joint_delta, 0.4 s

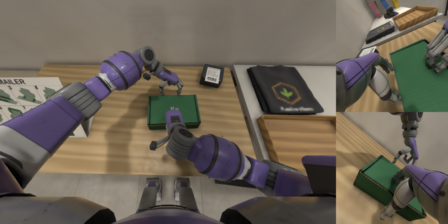R joints 24 26 -67 125 -22 -85 65, 316 -13 864, 15 0 -99, 99 8 15, 92, tips 15 -7 124, 21 100 125, 4 99 125, -13 100 122. L joints 65 15 -59 61 82 -68 -49, 488 -13 872, -17 -1 -99, -15 99 1, 66, tips 14 -6 124, 23 -87 125, 6 -88 125, -10 -41 65. Torso joints 511. Base. Head 0 62. Camera 100 0 1387, 47 0 -88, 0 -100 0

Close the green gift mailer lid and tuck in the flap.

R504498507519513479486497t500500500i500500500m500495500r500500500 L500500499500499500501500t501499500i500500500m500501500r500500499
